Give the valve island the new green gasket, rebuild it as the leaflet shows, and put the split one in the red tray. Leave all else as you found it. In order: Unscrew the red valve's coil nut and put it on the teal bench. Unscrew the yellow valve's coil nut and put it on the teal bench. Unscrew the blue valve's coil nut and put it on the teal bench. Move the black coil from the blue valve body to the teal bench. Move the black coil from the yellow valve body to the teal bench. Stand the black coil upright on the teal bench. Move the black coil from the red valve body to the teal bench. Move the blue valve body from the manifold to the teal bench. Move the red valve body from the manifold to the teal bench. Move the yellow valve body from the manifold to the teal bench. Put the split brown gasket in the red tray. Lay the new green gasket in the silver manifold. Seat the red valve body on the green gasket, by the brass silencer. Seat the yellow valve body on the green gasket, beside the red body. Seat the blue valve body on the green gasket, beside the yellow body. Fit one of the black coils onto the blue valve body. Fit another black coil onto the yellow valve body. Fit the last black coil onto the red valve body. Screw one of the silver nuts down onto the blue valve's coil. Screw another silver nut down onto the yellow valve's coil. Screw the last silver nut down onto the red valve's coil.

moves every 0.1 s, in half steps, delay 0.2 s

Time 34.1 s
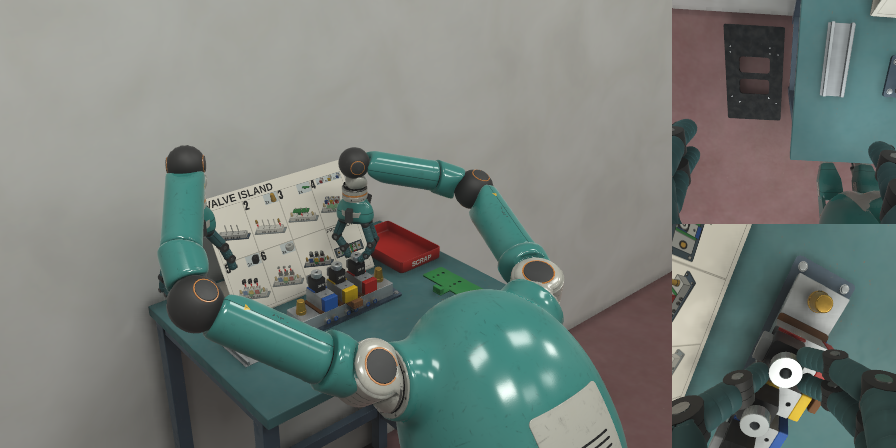C526 R506720660500600500584500446022t500480645i512519646m488518647e578680667 L428687579500600501579499561126t500575645i512426647m488426647e440664514

R501500498498610499500e504486495
R500500500498612499500t500499500m500502500
R500500500500612500500
R500500500500610500500i500501500e505484494
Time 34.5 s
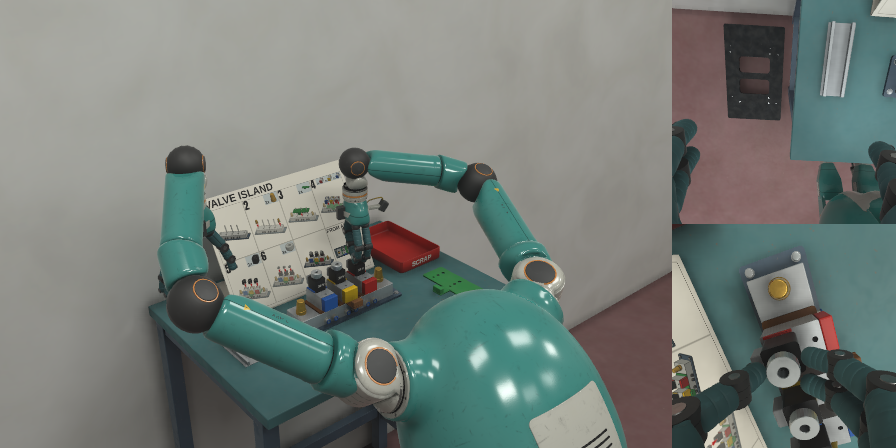C526 R506720660500600500528500404026t500478645i512521646m488520647e578678667 L428687579500600501579499561126t500575645i512426647m488426647e440664514

R500500500500612500500
R500498500500612500500e505484494
R501500498498610499500
R500500500500610500500e505480491
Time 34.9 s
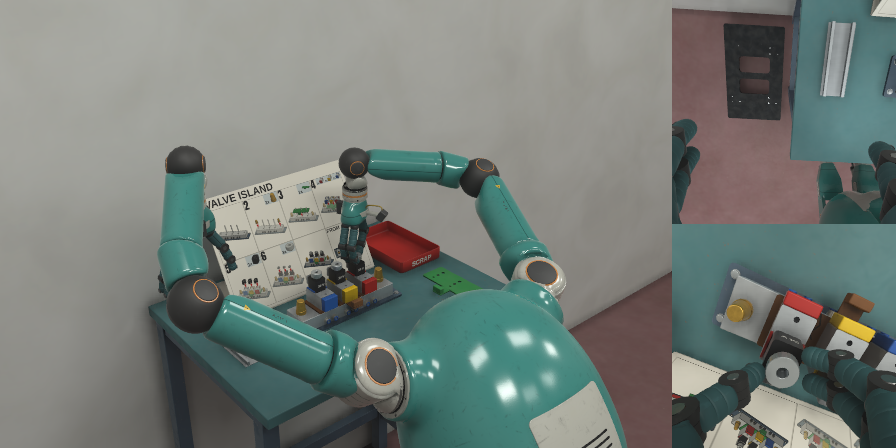C526 R506720660500600500447500415028t500477645i512522646m488522647e579675666 L428687579500600501579499561126t500575645i512426647m488426647e440664514

R500502500500612500500
R500498500500612500500
R502500501500612500500
R500500500500612500500
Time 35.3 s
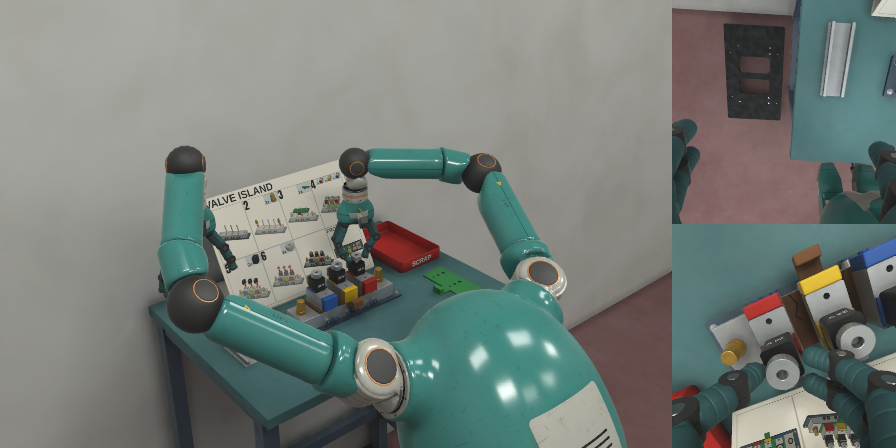C526 R506720660500600500402500482028t500477645i512522646m488522647e580672664 L428687579500600501579499561126t500575645i512426647m488426647e440664514

R500500500500610500500
R500500500500610500500e503480490
R501500498500612500500
R501500498500612500500
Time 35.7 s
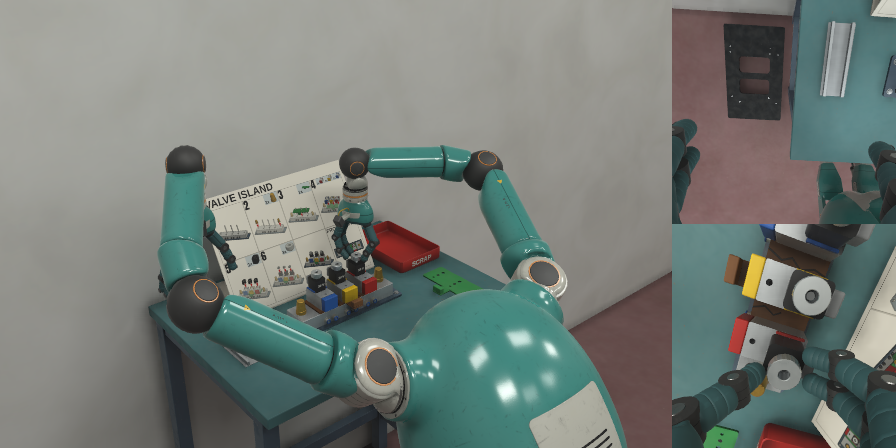C526 R507720660500600500421500561028t500477645i512522646m488522647e580670663 L428687579500600501579499561126t500575645i512426647m488426647e440664514

R500500500500612500500e502480489
R500500500500610500500
R500500500500610500500
R500500500500612500500e502502501
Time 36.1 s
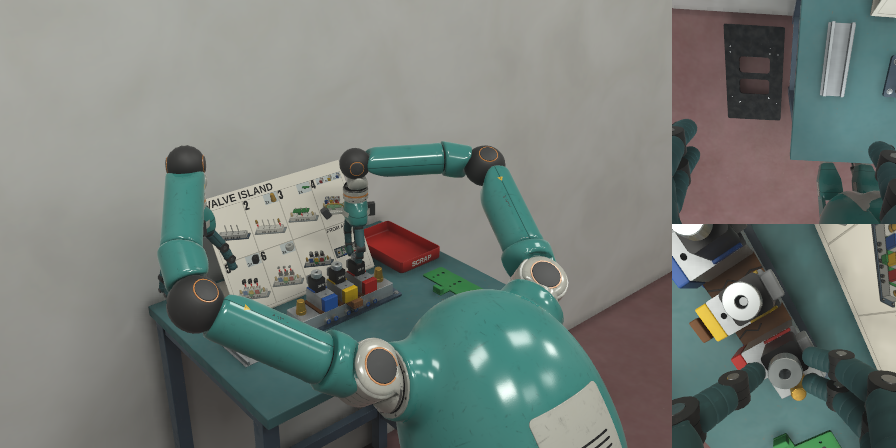C526 R507720660500600500492500600028t500477645i512522646m488522647e581665661 L428687579500600501579499561126t500575645i512426647m488426647e440664514

R500500500500604500500
R500500500500564500500
R500500500500524500500
R500500500
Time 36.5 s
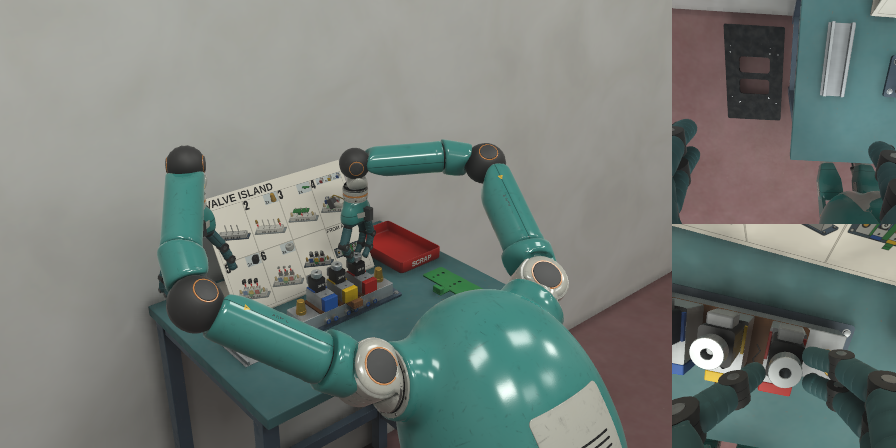C526 R507720660500600500571500570028t500477645i512522646m488522647e581664660 L428687579500600501579499561126t500575645i512426647m488426647e440664514

hold
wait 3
R500502500
hold
hold
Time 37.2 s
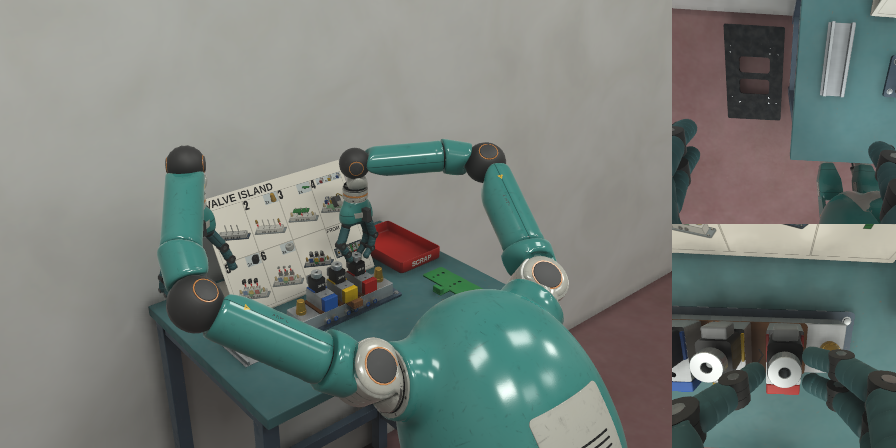C526 R507720660500600500574500567028t500477645i512522646m488522647e581664660 L428687579500600501579499561126t500575645i512426647m488426647e440664514

hold
R500500500500498500500t500505500i500495500m500494500
R500500500500496500500
R500500500500494500500t500505500m500494500
Rt500499500i500495500m500496500
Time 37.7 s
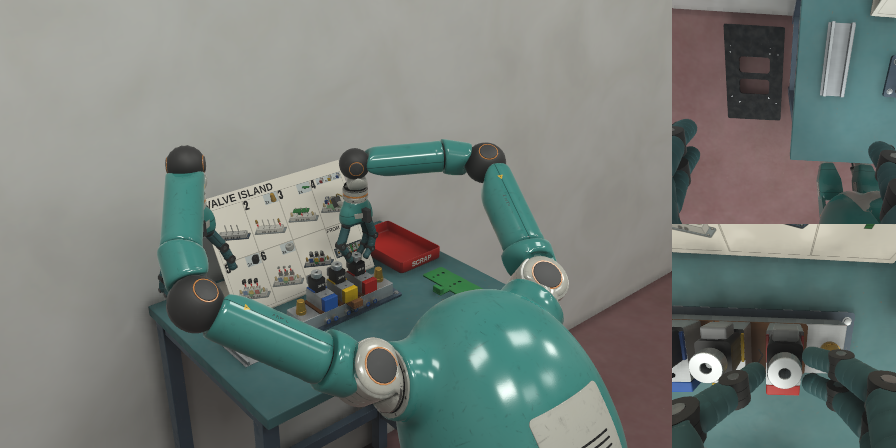C526 R507720660500600500574500568026t500478645i512521646m488521647e581664660 L428687579500600501579499561126t500575645i512426647m488426647e440664514

R500500500500496500500t500504499i500498500m500497499
R500500500500494500500t500510496i500494498m500493497
R500500500500488500500t500517493i500490496m500489495
R500500500500482500500i500489495m500489495
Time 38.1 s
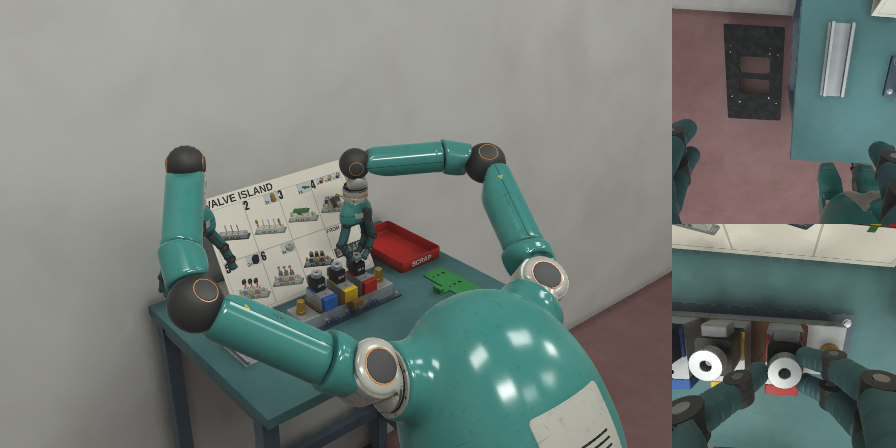C526 R507720660500600500571500570019t500480646i512517647m488516647e581664660 L428687579500600501579499561126t500575645i512426647m488426647e440664514

R500500500500464500500t500516494i500489496m500488496
R500498500500442500500
R500498500499416502500
R500500500499398502500e501514508
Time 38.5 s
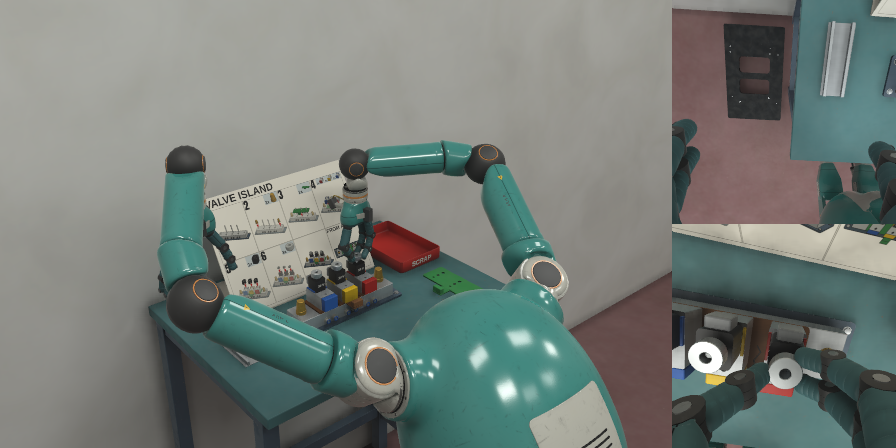C526 R507721660500600500554500584016t500482645i512516646m488515646e581666661 L428687579500600501579499561126t500575645i512426647m488426647e440664514

R499500502500390500500
R497498500502388501500
R497500500500388500500e496516507
R497500500500390500500
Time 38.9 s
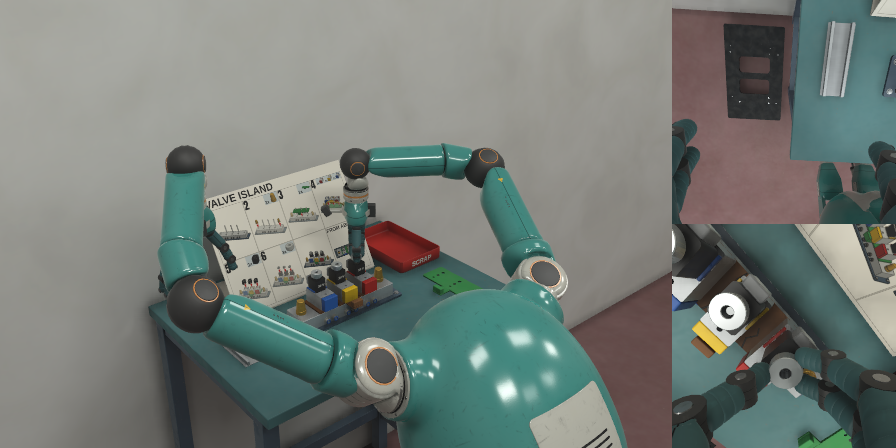C526 R507721660500600500482500598016t500483645i512516646m488515647e581670663 L428687579500600501579499561126t500575645i512426647m488426647e440664514

R497498500499390502500
R497498500499388502500e496516507
R497500497500388500500
R497498497500388500500
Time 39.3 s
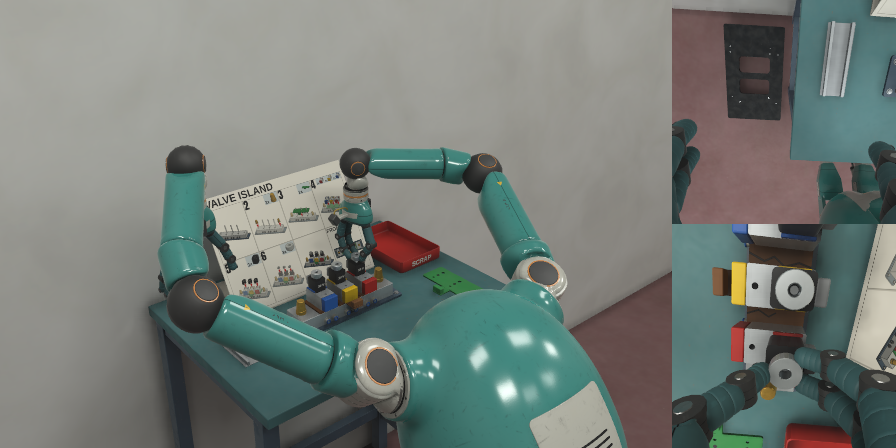C526 R507721660500600500415500553016t500482645i512516646m488515647e580673665 L428687579500600501579499561126t500575645i512426647m488426647e440664514

R497498497500388500500e496514505
R497498497499388502500
R497498497499388502500e496512505
R497498497500388500500
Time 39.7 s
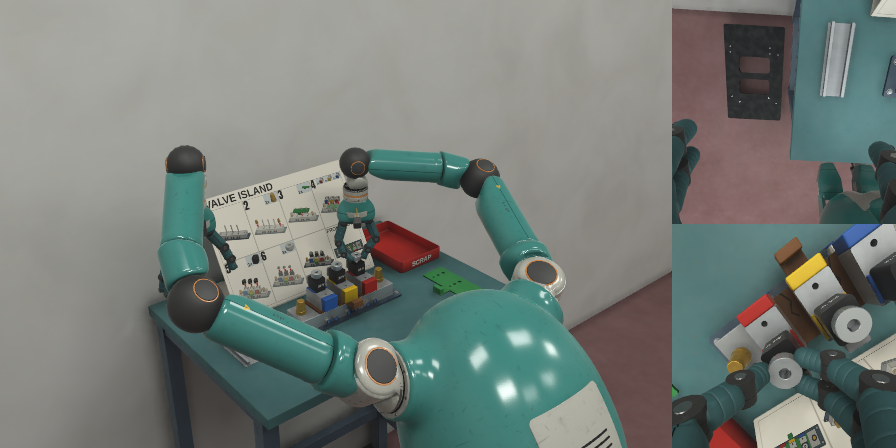C526 R507720660500600500404500473016t500482645i512516646m488515647e579677666 L428687579500600501579499561126t500575645i512426647m488426647e440664514

R498498496502388501500
R498498496500388500500e493510502
R498498496500388500500
R498498496500388500500
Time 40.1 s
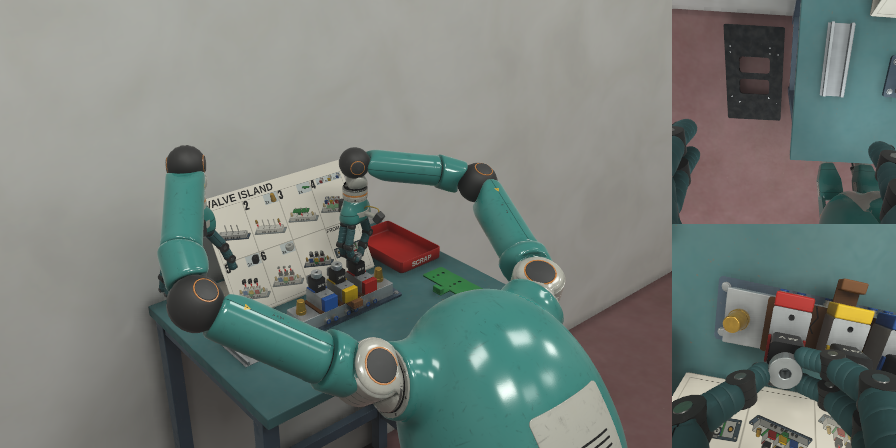C526 R507720660500600500456500410016t500482645i512516646m488515647e578680667 L428687579500600501579499561126t500575645i512426647m488426647e439664514

R500498497500388500500e497512503
R500498497500388500500
R500498497500390500500e504494498
R500498497500390500500
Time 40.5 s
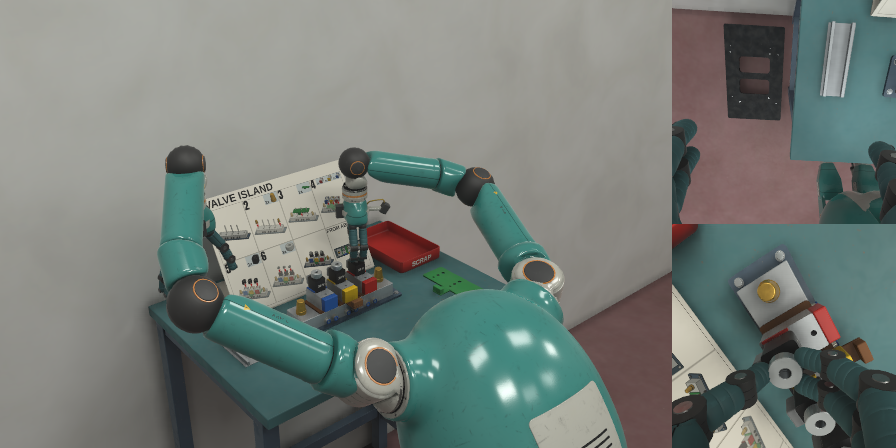C526 R506720660500600500527500404016t500482645i512516646m488515647e577682668 L428687579500600501579499561126t500575645i512426647m488426647e440664514

R500500500502388501500e499504502
R500502500500396500500
R500496500500436500500
R500492500500476500500
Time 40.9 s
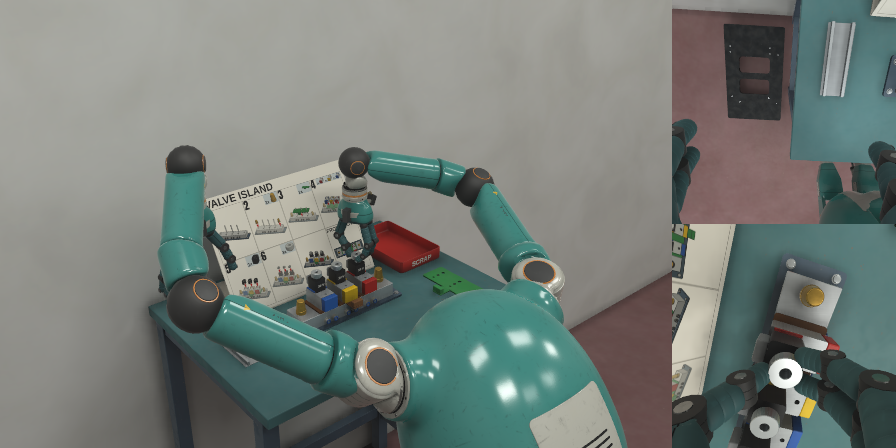C526 R506720660500600500589500455016t500482645i512516646m488514647e577682668 L428687579500600501579499561126t500575645i512426647m488426647e440664514

hold
hold
hold
R502484501
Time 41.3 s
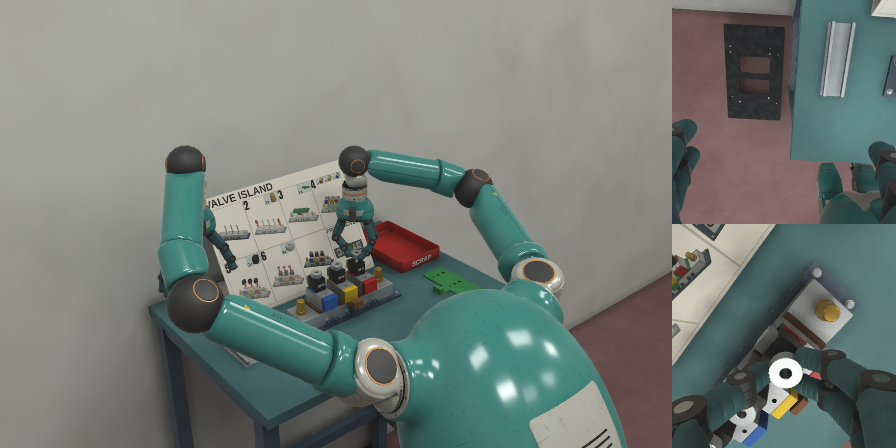C526 R506719660500600500599500483016t500483645i512516646m488514647e577683668 L428687579500600501579499561126t500575645i512426647m488426647e440664514

R504468501500502500500e501478493
R515466497500514500500
R527476497500530500500
R534496497500560500500e540476500
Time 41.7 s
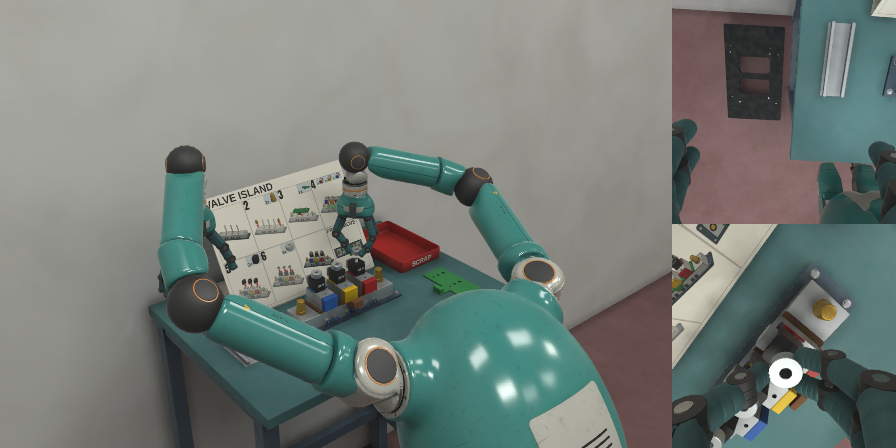C526 R507716660500600500598500482016t500483645i512516646m488514647e577681667 L428687579500600501579499561126t500575645i512426647m488426647e440664514

R535512499500588500500e548474499
R542526497500602500500e551488505
R549534495498606499500e557498507
R554538496498606499500e560502507
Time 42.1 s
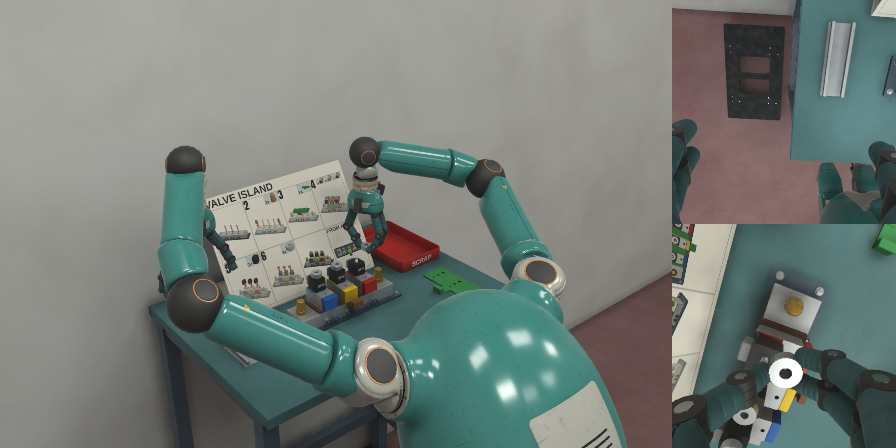C526 R514715659500600501576500436016t500483645i512516646m488514647e587676668 L428687579500600501579499561126t500575645i512426647m488426647e440664514

R554538496500604500500e560502504
R552536495500604500500e560500501
R552536495500606500500
R546536495498606499500
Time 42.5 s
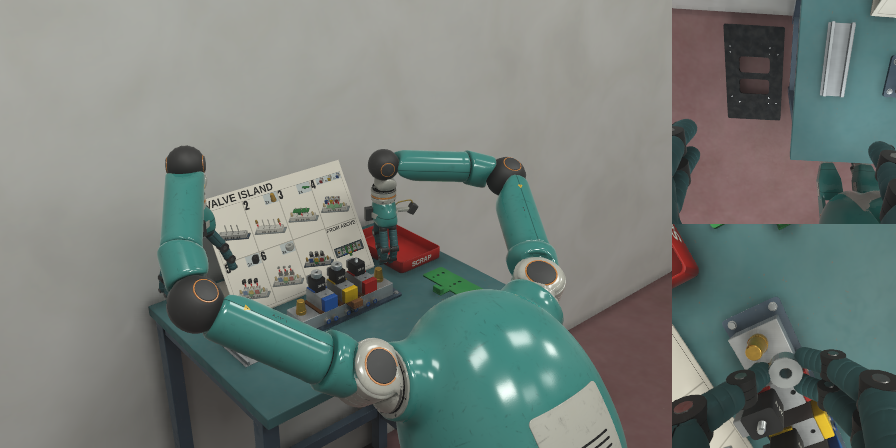C526 R526723658500600501508501400016t500483645i512516646m488514647e600676669 L428687579500600501579499561126t500575645i512426647m488426647e440664514

R538536496498602499500
R534540497500586500500
R533550499500566500500
R528564498499538502500
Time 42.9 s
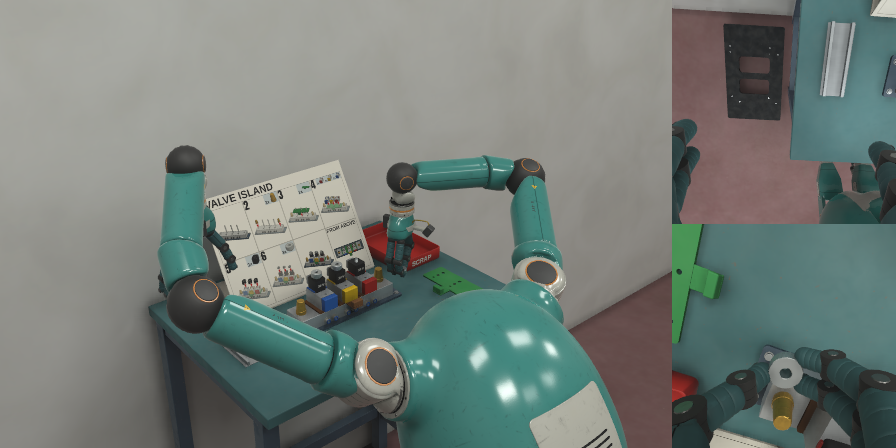C526 R535731657500600500437500422016t500483645i512516646m488514647e609678669 L428687579500600501579499561126t500575645i512426647m488426647e440664514

R520568499
R510554498
R503532500
R500514500
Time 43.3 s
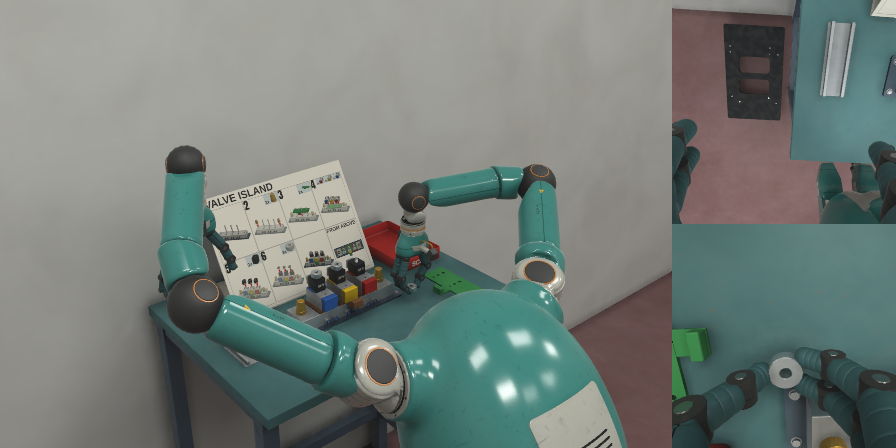C526 R541745657500600500421500439016t500483645i512516646m488514647e614683670 L428687579500600501579499561126t500575645i512426647m488426647e440664514

hold
hold
hold
hold
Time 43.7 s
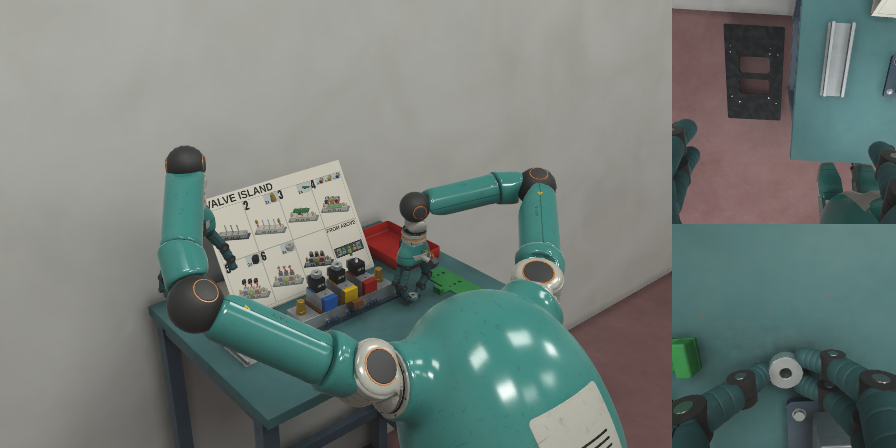C526 R541748657500600500421500439016t500483645i512516646m488514647e614684670 L428687579500600501579499561126t500575645i512426647m488426647e440664514

R499502502
R499506502
R500508500
R501510498
R500510500
R500500500
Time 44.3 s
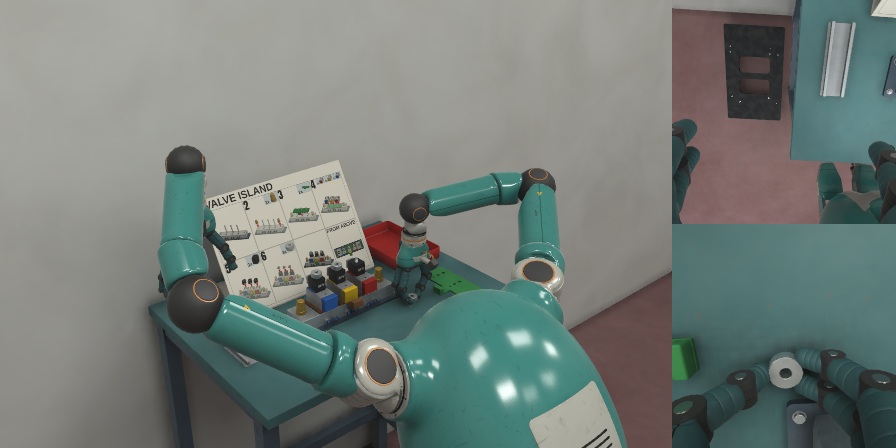C526 R541749657500600500421500439016t500483645i512516646m488514647e614684670 L428687579500600501579499561126t500575645i512426647m488426647e440664514

hold
hold
hold
hold
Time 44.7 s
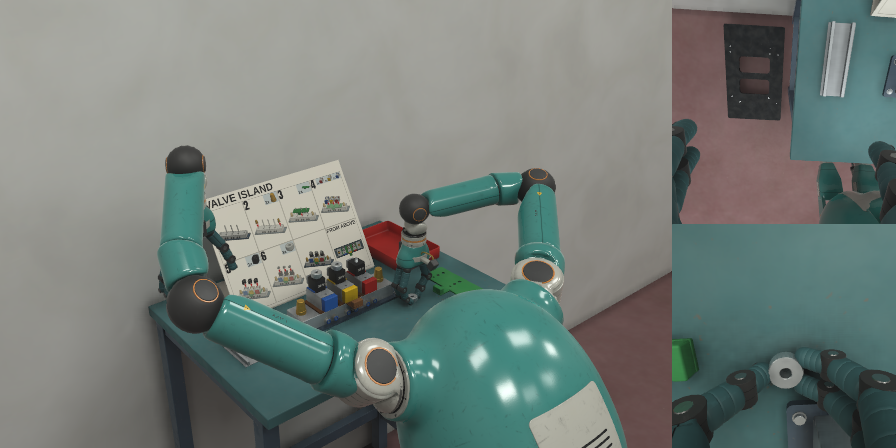C526 R541749657500600500421500439015t500483645i512516646m488514647e614685670 L428687579500600501579499561126t500575645i512426647m488426647e440664514

hold
Rt500512495i500491496m500491496
Rt500505499i500496499m500497499
Rt500499500i500501500m500501500
R500498500t500498500i500502500m500502500
R500484500t500497500i500503500m500503500
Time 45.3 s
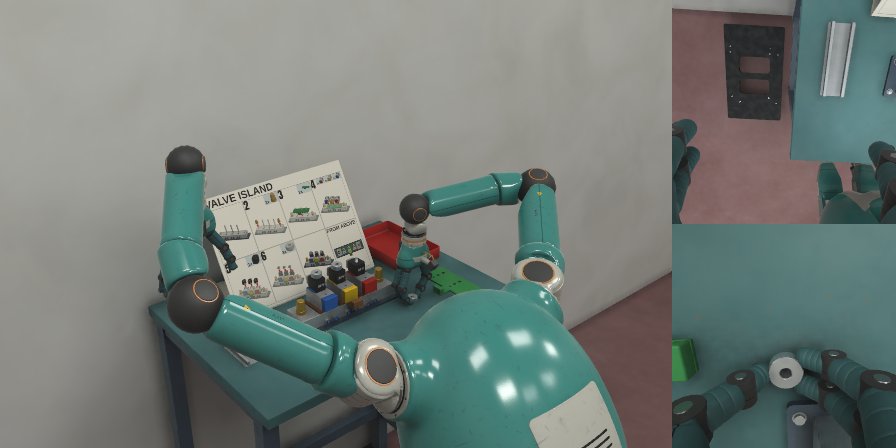C526 R541749657500600500421500439017t500482645i512517646m488515647e614685670 L428687579500600501579499561126t500575645i512426647m488426647e440664514

R500464500t500496500i500504500m500504500
R496446499t500489500i500511500m500513500
R491436498t500491500i500509500m500511500
R483430498
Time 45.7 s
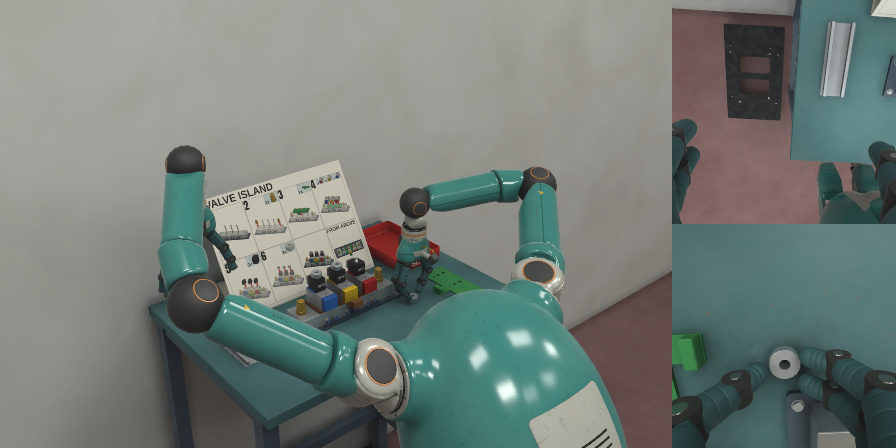C526 R541743657500600500421500439025t500478646i512521646m488519647e614683670 L428687579500600501579499561126t500575645i512426647m488426647e440664514

R476430498500504497500
R466434494501516498500e461466493
R460442495500536500500
R463456494500568500500
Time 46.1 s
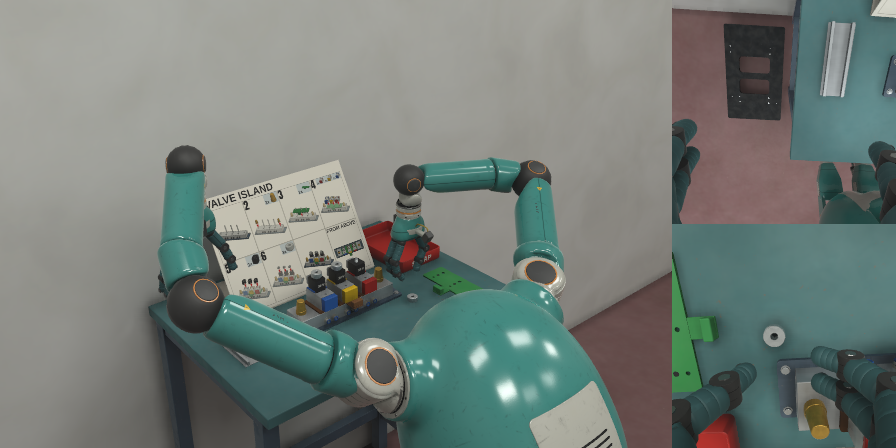C526 R535727656500600500418500443042t500470646i512529647m488529647e608677668 L428687579500600501579499561126t500575645i512426647m488426647e440664514

R467470495500594500500
R464476496500606500500e466472487
R461478496500610500500e465466483
R456478493500610500500e462470483
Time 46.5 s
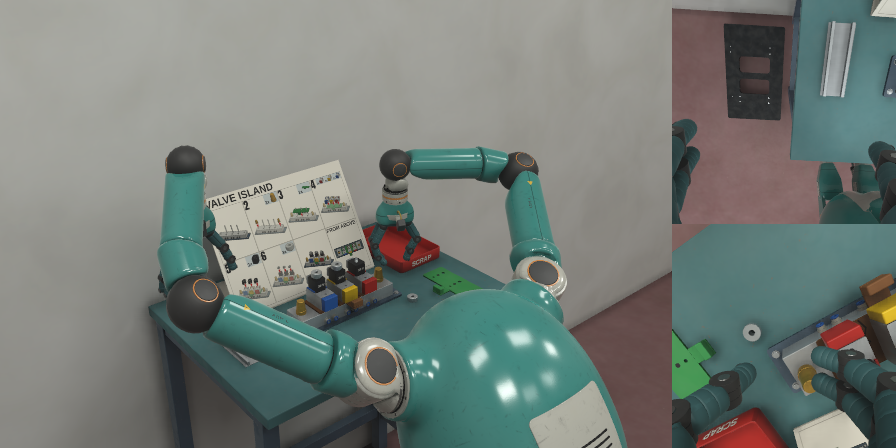C526 R527719655500600500400500503042t500470646i512529647m488529647e600671666 L428687579500600501579499561126t500575645i512426647m488426647e440664514

R453480494500610500500e458472482
R448482493500608500500e452472480
R444482491500608500500e447472476
R441482492500610500500e447478476
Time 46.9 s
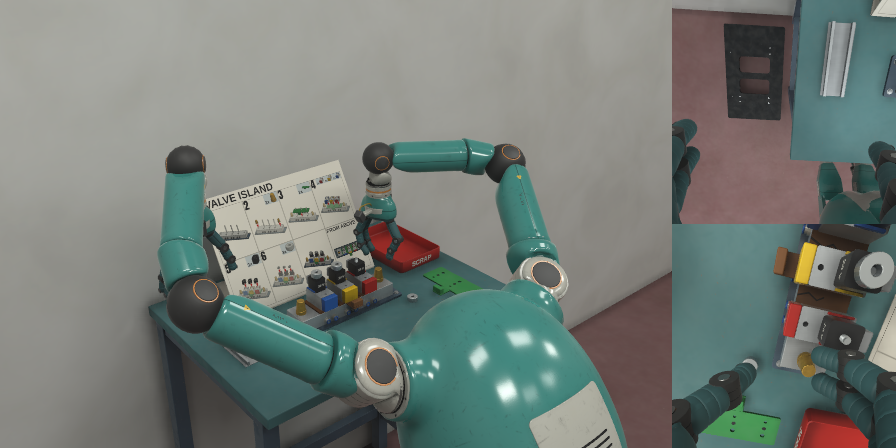C526 R519715654500600500427501568042t500470646i512529647m488529647e593666663 L428687579500600501579499561126t500575645i512426647m488426647e440664514

R441482492502610501500e443490480
R441484492502608501500
R443486493500608500500
R453488494500602500500
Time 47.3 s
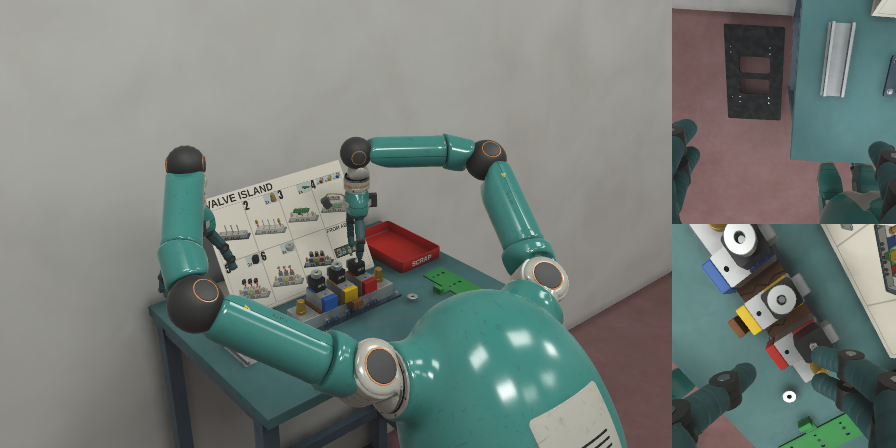C526 R504710652500600500510500600042t500470646i512529647m488529647e578661657 L428687579500600501579499561126t500575645i512426647m488426647e440664514

R463496494502588501500e466500484
R474512496502554501500
R483526498500520500500
R490520499
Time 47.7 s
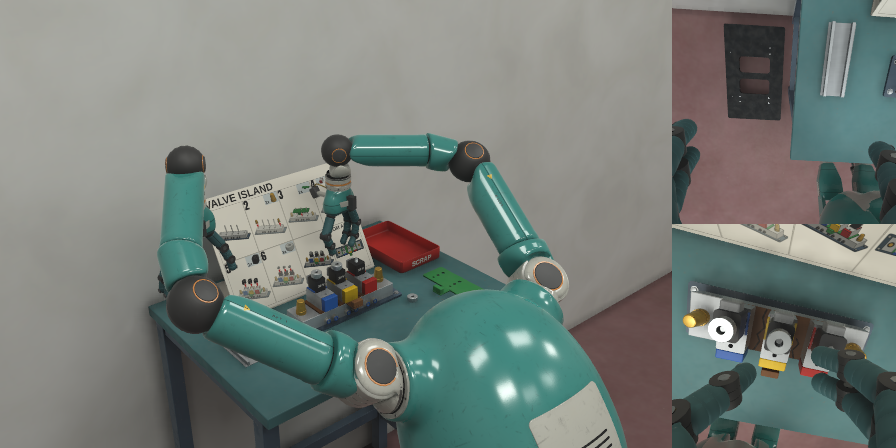C526 R496710651500600500566500575042t500470646i512529647m488529647e569661653 L428687579500600501579499561126t500575645i512426647m488426647e440664514

hold
hold
hold
R500510500500508500500t500504500i500496500m500495500
R499520502500518500500t500505500i500495500
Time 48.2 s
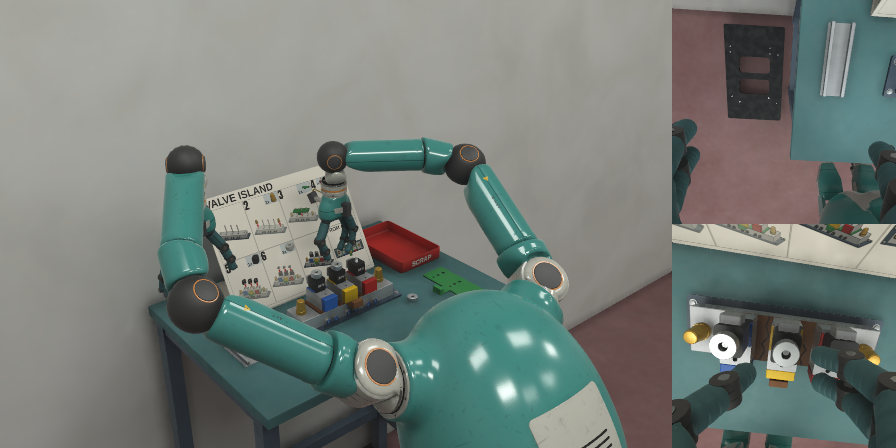C526 R495712651500600500567500574042t500470646i512529647m488529647e568662653 L428687579500600501579499561126t500575645i512426647m488426647e440664514

R500528503500518500500t500505500i500495500m500495500
R502532501500512500500t500505500i500495500m500495500
R502528501t500505500i500495500m500495500
R500520500t500505500i500495500m500495500
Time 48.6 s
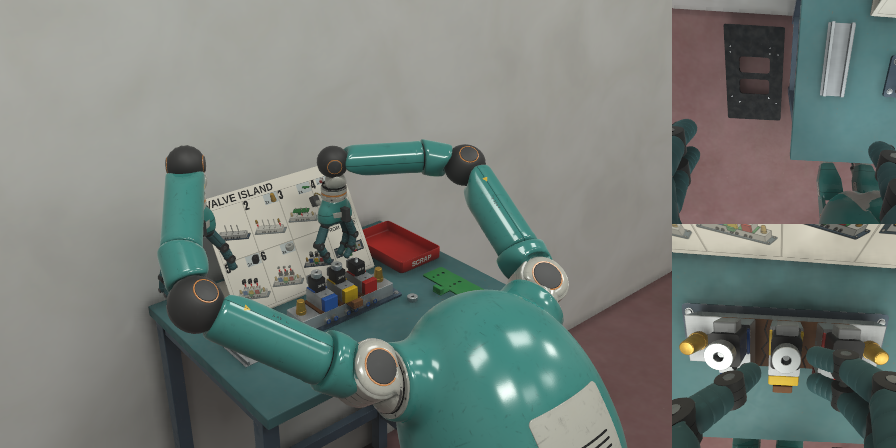C526 R495717651500600500574500567032t500475646i512524646m488524647e569663654 L428687579500600501579499561126t500575645i512426647m488426647e440664514

R500512500t500505500i500495500m500495500
Rt500505500i500495500m500495500
Rt500501500i500495500m500495500
Ri500498500m500499500
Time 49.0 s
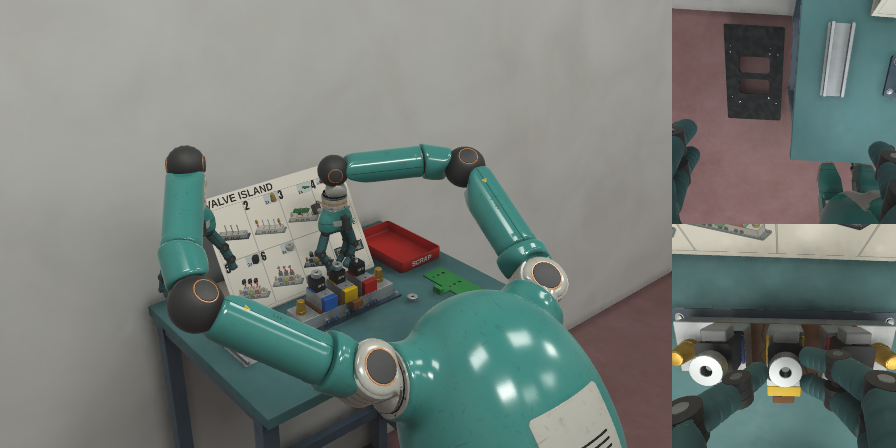C526 R495721651500600500575500566021t500480646i512518647m488518647e569664655 L428687579500600501579499561126t500575645i512426647m488426647e440664514

Rt500507497i500496498m500495498
Rt500514495i500492497m500491497
Rt500518492i500489495m500488495
Rt500517493i500489496
R500500500500498500500m500488495
R499500502500486500500i500489496
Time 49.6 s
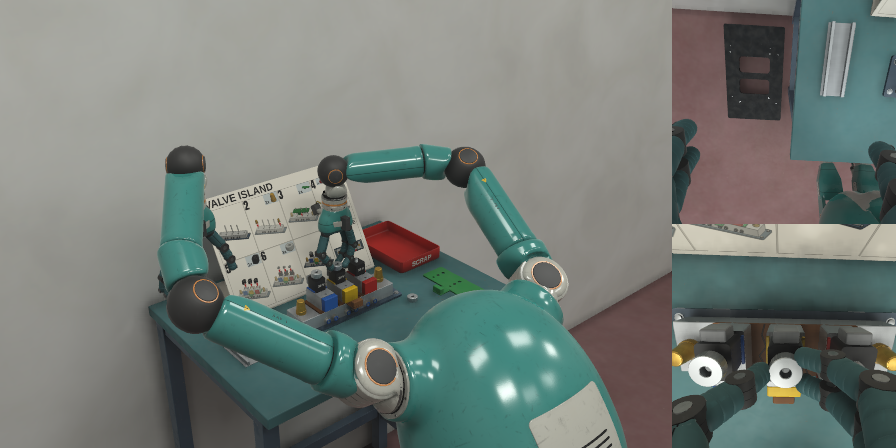C526 R495721651500600500575500566017t500482645i512516646m488516647e569664655 L428687579500600501579499561126t500575645i512426647m488426647e440664514

R499498502500472500500m500489496
R499498502499456502500
R499500502499440502500e502508507
R500500503502416501500
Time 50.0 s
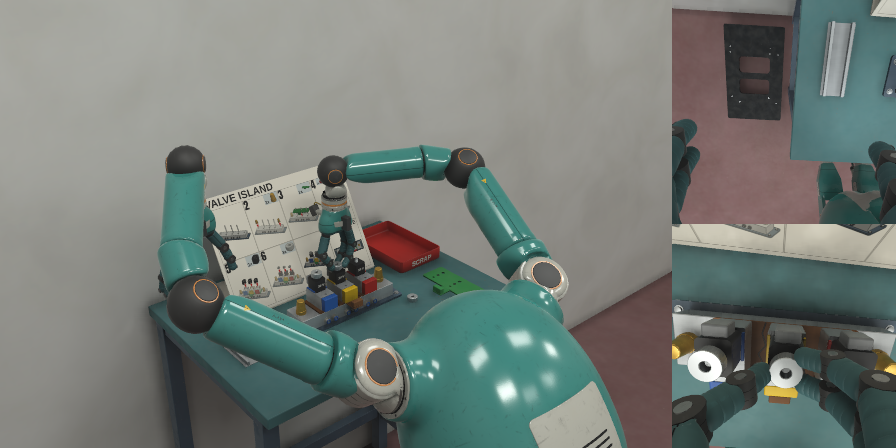C526 R495721651500600500564500576016t500483645i512516646m488515646e568666656 L428687579500600501579499561126t500575645i512426647m488426647e440664514

R499498502502398501500
R499498502500390500500e498518509
R499498502500388500500
R499498502499388502500e498516509
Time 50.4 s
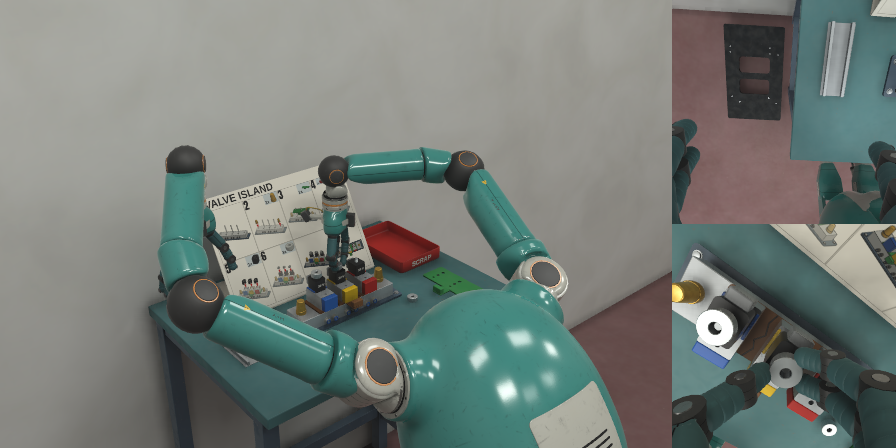C526 R495721651500600500505500600016t500482645i512516646m488515646e568669658 L428687579500600501579499561126t500575645i512426647m488426647e440664514

R497498503499388502500
R496498502500386503500
R497498500502388501500e495516506
R497498500500388500500
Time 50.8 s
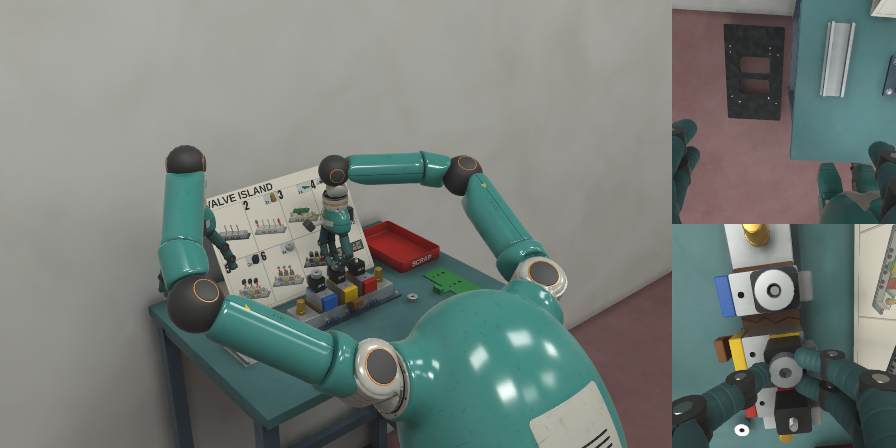C526 R495721651500600500429500571016t500482645i512516646m488515646e568673660 L428687579500600501579499561126t500575645i512426647m488426647e440664514

R496498499500386500500e492514503
R496498499499388502500
R496498499500388503500
R497498497502388501500e495512503
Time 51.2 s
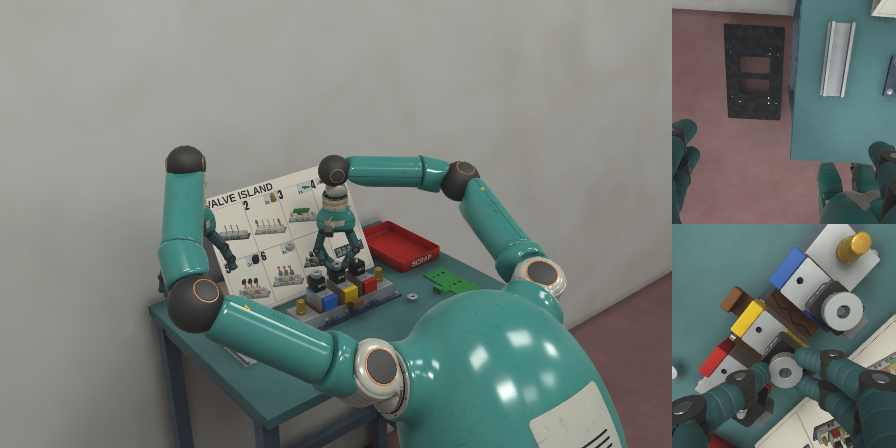C526 R495721651501600500400501495016t500482645i512516646m488515646e567676662 L428687579500600501579499561126t500575645i512426647m488426647e440664514

R497498497500386500500
R497498497500386500500e496510502
R497498497499386502500
R498498496500388500500
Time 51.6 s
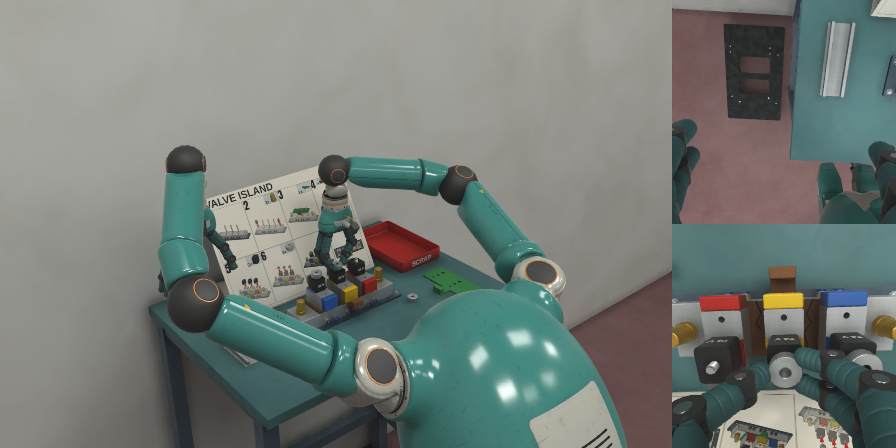C526 R495721651500600500429500430016t500482645i512516646m488515646e566679662 L428687579500600501579499561126t500575645i512426647m488426647e440664514

R500498497502388501500e495514503
R500498497502388501500
R500498497500388500500e498498499
R500498497500388500500e503488497
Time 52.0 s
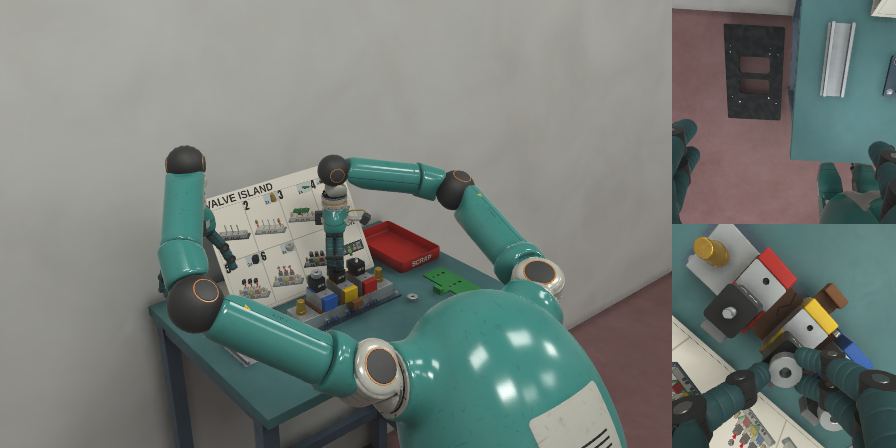C526 R495721651500600500504500400016t500482645i512516646m488515646e565682663 L428687579500600501579499561126t500575645i512426647m488426647e440664514

R501498498500388500500
R501498498500388500500e499506502
R500498500500396500500
R500498500500434500500
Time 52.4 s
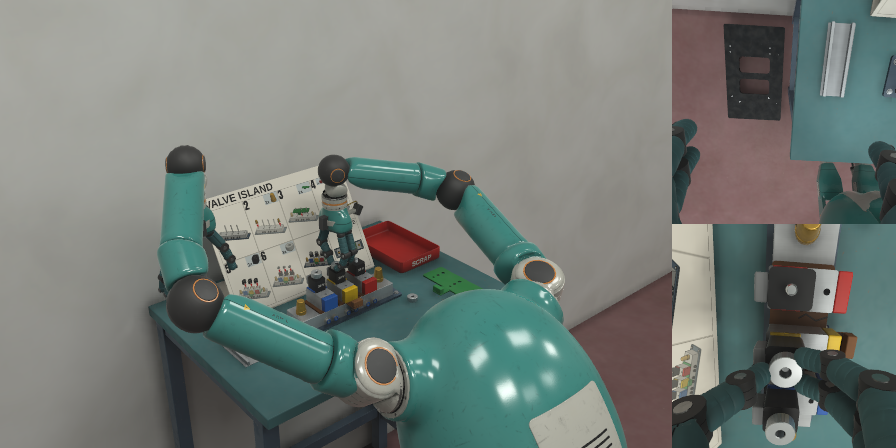C526 R494721651500600500583500445016t500482645i512516646m488515646e565683663 L428687579500600501579499561126t500575645i512426647m488426647e440664514

hold
hold
hold
R502498501500506500500t500508497i500494498m500495498
